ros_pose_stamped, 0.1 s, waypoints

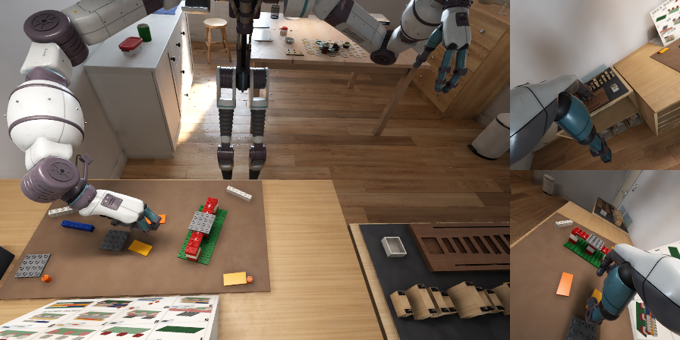R 764 -327 82, -3 4 -100, 21 98 3, 35, tips 21 20 140, 23 97 142, 9 55 93. L 455 544 412, 0 0 -100, -100 0 0, 119, tips 21 13 152, 30 -130 154, 6 -130 154. Base. Camera 1140 -51 748, -66 9 -74, 6 100 6
right_pose: {position: {x: 0.7643, y: -0.3267, z: 0.0817}, orientation: {x: -0.104, y: -0.994, z: -0.017, w: 0.015}}
right_gripper: {position: 0.0348}
right_thumb: {thumb_x: 0.0214, thumb_y: 0.0205, thumb_z: 0.1399}
right_index: {index_x: 0.0230, index_y: 0.0966, index_z: 0.1421}
right_middle: {middle_x: 0.0087, middle_y: 0.0547, middle_z: 0.0926}
left_pose: {position: {x: 0.4549, y: 0.5444, z: 0.4123}, orientation: {x: -0.707, y: 0.707, z: -0.001, w: 0.001}}
left_gripper: {position: 0.1190}
left_thumb: {thumb_x: 0.0214, thumb_y: 0.0135, thumb_z: 0.1519}
left_index: {index_x: 0.0299, index_y: -0.1296, index_z: 0.1536}
left_middle: {middle_x: 0.0057, middle_y: -0.1301, middle_z: 0.1545}
base: {forward: 0.0000, left: 0.0000, turn_left: 0.000}

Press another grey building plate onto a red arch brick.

right_pose: {position: {x: 0.7666, y: -0.3896, z: 0.0548}, orientation: {x: -0.100, y: -0.995, z: -0.013, w: 0.020}}
right_gripper: {position: 0.0361}
right_thumb: {thumb_x: 0.0213, thumb_y: 0.0195, thumb_z: 0.1412}
right_index: {index_x: 0.0227, index_y: 0.0975, index_z: 0.1430}
right_middle: {middle_x: 0.0086, middle_y: 0.0543, middle_z: 0.0927}
left_pose: {position: {x: 0.4554, y: 0.5443, z: 0.4112}, orientation: {x: -0.707, y: 0.707, z: 0.000, w: 0.000}}
base: {forward: -0.0005, left: -0.0007, turn_left: 0.000}
